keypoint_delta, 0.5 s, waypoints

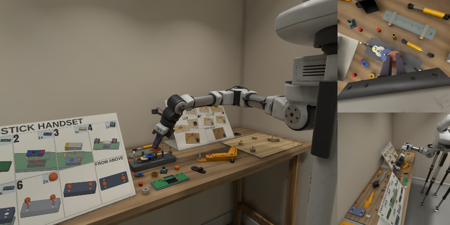R -71 292 830, -45 87 21, 41 0 91, 12. Base. Camera 379, -1 17 99, 100 3 0

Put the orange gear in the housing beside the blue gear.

R500509500505500511495500489 B500500500
